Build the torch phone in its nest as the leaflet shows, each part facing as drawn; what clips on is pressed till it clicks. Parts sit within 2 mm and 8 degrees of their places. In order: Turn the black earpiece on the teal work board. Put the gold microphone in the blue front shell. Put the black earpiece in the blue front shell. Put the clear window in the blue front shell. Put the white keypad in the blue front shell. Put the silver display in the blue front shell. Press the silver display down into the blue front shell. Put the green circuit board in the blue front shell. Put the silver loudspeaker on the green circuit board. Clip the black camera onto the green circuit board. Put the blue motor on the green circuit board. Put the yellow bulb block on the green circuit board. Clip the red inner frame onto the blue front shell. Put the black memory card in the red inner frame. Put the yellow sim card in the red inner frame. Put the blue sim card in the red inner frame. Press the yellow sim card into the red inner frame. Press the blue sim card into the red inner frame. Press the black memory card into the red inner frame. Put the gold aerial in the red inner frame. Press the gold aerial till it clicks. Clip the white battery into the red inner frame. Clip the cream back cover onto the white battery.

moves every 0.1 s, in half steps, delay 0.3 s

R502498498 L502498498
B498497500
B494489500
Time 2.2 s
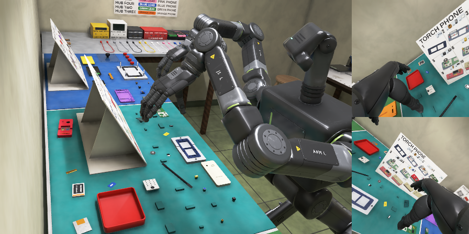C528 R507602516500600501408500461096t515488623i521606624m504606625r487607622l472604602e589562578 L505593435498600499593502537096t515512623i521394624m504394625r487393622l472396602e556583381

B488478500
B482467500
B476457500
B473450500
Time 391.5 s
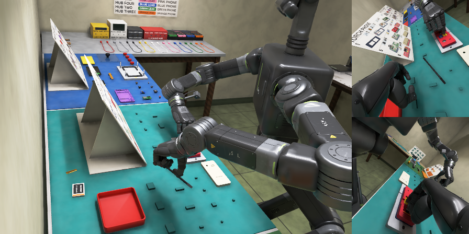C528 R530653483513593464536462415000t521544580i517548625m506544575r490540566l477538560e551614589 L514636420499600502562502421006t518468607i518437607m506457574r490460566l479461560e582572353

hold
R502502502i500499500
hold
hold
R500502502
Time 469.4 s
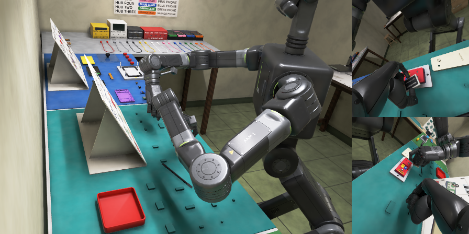C528 R497648513499600500538501408000t521544580i518547624m506544575r490540566l477538560e541598587 L521646472502600501426502433017t517476606i517431607m507455563r490458556l478458551e533612392

L510510547500536502500
L507506529500522500500
hold
L502498500
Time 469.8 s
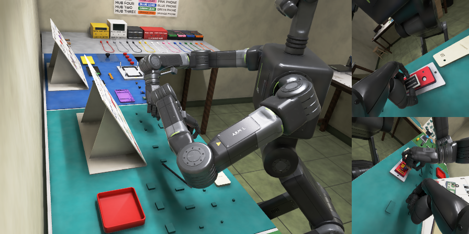C528 R497648513499600500538501408000t521544580i518547624m506544575r490540566l477538560e541598587 L522648482502600501412502452017t517476606i517431607m507455563r490458556l478458551e527614406

hold
hold
hold
hold
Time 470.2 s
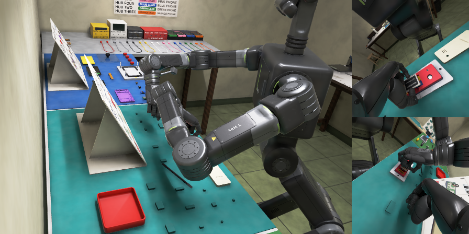C528 R497648513499600500538501408000t521544580i518547624m506544575r490540566l477538560e541598587 L523649487502600500407502464017t517476606i517431607m507455563r490458556l478458551e525615412

L502500498
hold
hold
hold
L502500500498502498500
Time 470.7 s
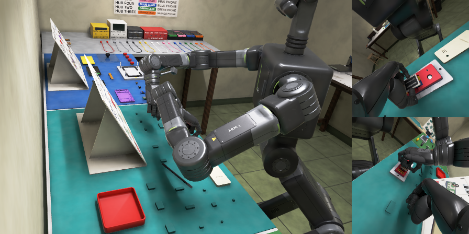C528 R497648513499600500538501408000t521544580i518547624m506544575r490540566l477538560e541598587 L523649487502600500407502464017t517476606i517431607m507455563r490458556l478458551e525615412

L502504500494502497500
L504506500491502495500
L504506500491500495500
L504504500491500493500
L504504500491500495500
